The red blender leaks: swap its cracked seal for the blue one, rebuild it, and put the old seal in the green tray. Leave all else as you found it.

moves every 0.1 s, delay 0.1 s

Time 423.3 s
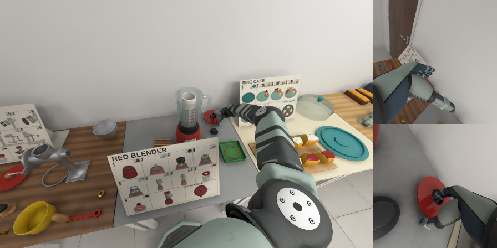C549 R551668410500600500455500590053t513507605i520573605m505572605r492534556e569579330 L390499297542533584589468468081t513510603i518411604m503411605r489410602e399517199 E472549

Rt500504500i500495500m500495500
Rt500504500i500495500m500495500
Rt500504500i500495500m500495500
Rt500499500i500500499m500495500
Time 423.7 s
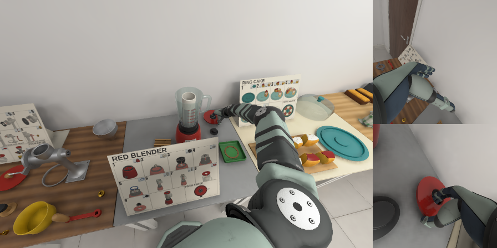C549 R551668410500600500455500590043t513511605i520568605m505566606r492534556e569579330 L390499297542533584589468468081t513510603i518411604m503411605r489410602e399517199 E472549

Rt500504500i500498500m500498500
Rt501513498i499495499m500495498r500500498
Rt501522496i499490499m500492497
Rt501522495i499490499m500491497r500500497
Rt501522495i500488498m499488497
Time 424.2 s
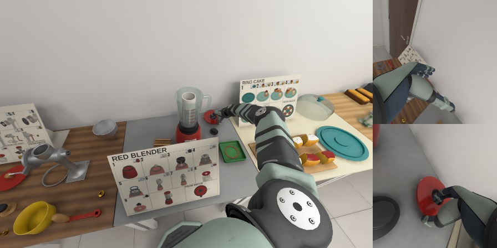C549 R551668410500600500455500590039t513513604i519566605m506565605r492534554e569579330 L390499297542533584589468468081t513510603i518411604m503411605r489410602e399517199 E472549

Rr500500498
Rr500500498
Rr500500498
R500498499
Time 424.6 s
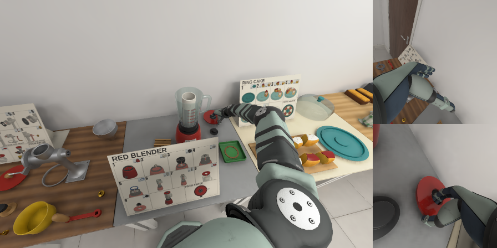C549 R551668410500600500455500590039t513513604i520565605m505564605r492534552e569579330 L390499297542533584589468468081t513510603i518411604m503411605r489410602e399517199 E472549

R500494499t502522495r500500498
R500488499
R500482499
R499479498r500501498e509489498
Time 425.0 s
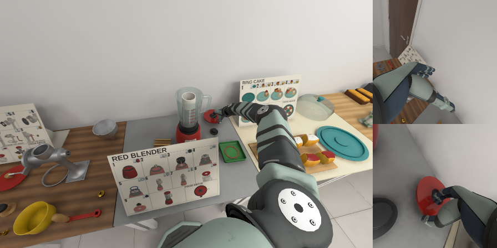C549 R551664410500600500455500590039t513513604i520565605m505564605r492534549e570576330 L390499297542533584589468468081t513510603i518411604m503411605r489410602e399517198 E472549

R500480498e508490498
R500483499
R500489499
Rr500501499
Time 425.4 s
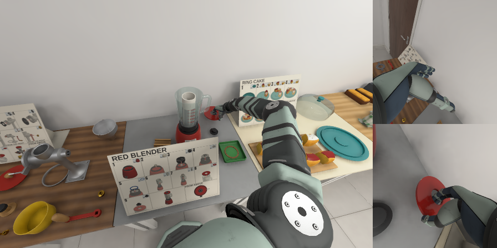C549 R551658410500600500455500590039t513513604i520565605m505564605r492535548e573572329 L390499297542533584589468468081t513510603i518411604m503411605r489410602e399517199 E472549

hold
hold
hold
R502484499
R505469499
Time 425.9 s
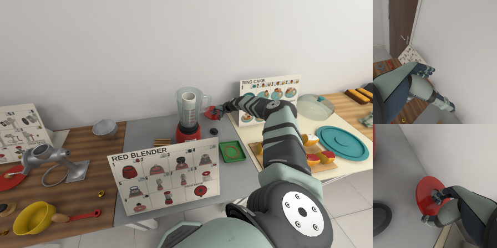C549 R551657410500600500455500590039t513513604i520565605m505564605r492536547e573572329 L390499297542533584589468468081t513510603i518411604m503411605r489410602e399517199 E472549

R507455498
R507447497
R506443497500499500500
R505443495
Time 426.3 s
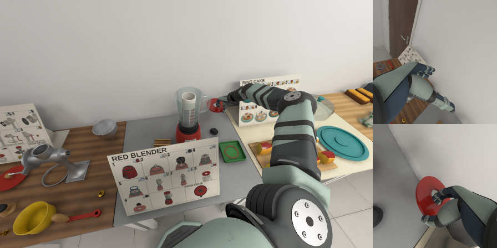C549 R554635410500600501455500589039t513513604i520565605m505564605r492536547e580558324 L390499297542533585589468468081t513510603i518411604m503411605r489410602e399517199 E472549

R503443494
R501443492500499500500
R499443490
R496444487e503479490
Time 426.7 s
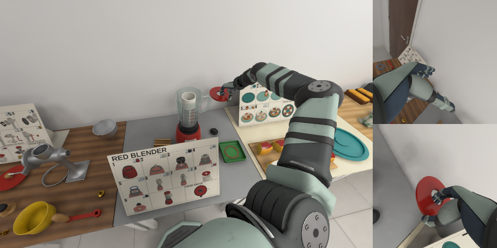C549 R555611407500600501454499589039t513513604i520565605m505564605r492536547e583547319 L390499297542533584589468468081t513510603i518411604m503411605r489410602e399517199 E472549

R493445484500499500500
R489447481
R484449478500498500500
R480453474500498500500
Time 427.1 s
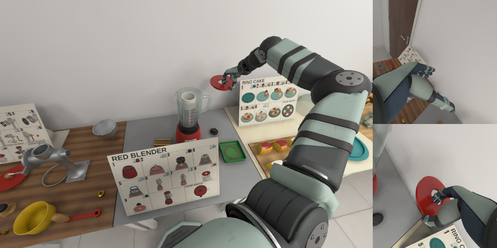C549 R550589400499600501453499588039t513513604i520565605m505564605r492536547e585538314 L390499297542533584589468468081t513510603i518411604m503411605r489410602e399517199 E472549

R475458470500498500500
R470464467500498500500
R466473465500498500500
R462480463500498500500
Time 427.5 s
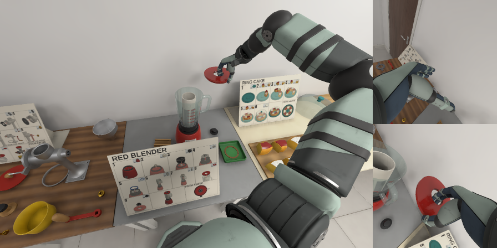C549 R540575389500600501450499587039t513513604i520565605m505564605r492536547e585533309 L390499297542533584589468468081t513510603i518411604m503411605r489410602e399517199 E472549

R459490463500498501500
R456497465500498501500
R455506468500498500500e490495504
R456512472500498500500
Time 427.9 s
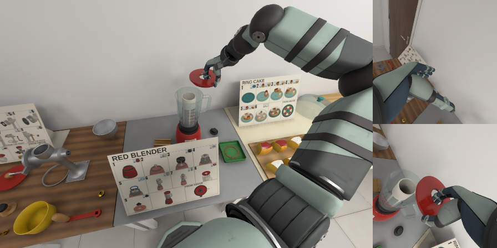C549 R519572373499600502448498585039t513513604i520565605m505565605r492536547e583528307 L390499297542533585589468468081t513510603i518411604m503411605r489410602e399517199 E472549

R464515479500498501500
R474513487
R487507493
R496502497
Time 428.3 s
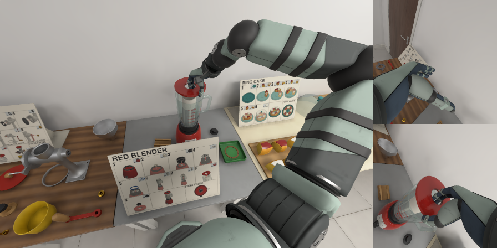C549 R508577367499600502446498584039t513513604i520565605m505565605r492536547e580526309 L390499297542533584589468468081t513510603i518411604m503411605r489410602e400517199 E472549

hold
hold
hold
hold
R501500499
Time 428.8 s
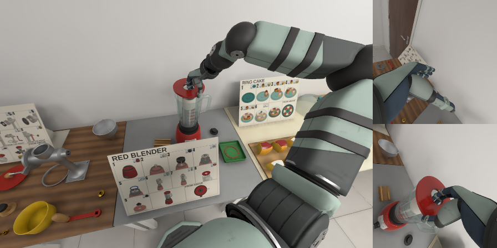C549 R508578366499600502446498584039t513513604i520565605m505565605r492536547e579526309 L390499297542533585589468468081t513510603i518411604m503411605r489410602e400517199 E472549

R501501499
R501507499
R502514499500500499500
R502516500
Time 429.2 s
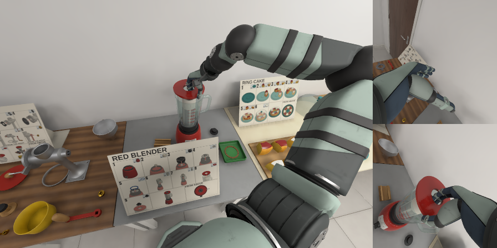C549 R508580366499600502446498584039t513513604i520565605m505565605r492536547e579527310 L390499297542533585589468468081t513510603i518411604m503411605r489410602e400517199 E472549

R501513500
R500510499
R500508498
hold
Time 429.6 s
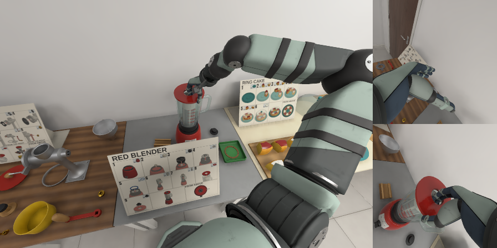C549 R508585367500600502446499584039t513513605i520565605m505564605r492536547e580529311 L390499297542533584589468468081t513510603i518411604m503411605r489410602e400517199 E472549

R501501500
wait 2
Rt501517497i500493499m499492498
Rt500506500i500497500m500497500
Rt500499500i500501500m500501500
hold
Ri500501500m500501500
Rt500500499i500501500m500501500
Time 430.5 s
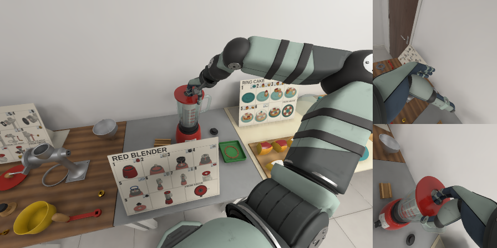C549 R508586367500600501446499584043t513510605i520566605m505566605r492536547e580529311 L390499297542533584589468468081t513510603i518411604m503411605r489410602e400517199 E472549

Rt500498500i500503500m500503500
Rt500494500i500507500m500507500r500499502
Rt500493500i500508500m500508500r500499504
Rt500496500i500505500r500499504
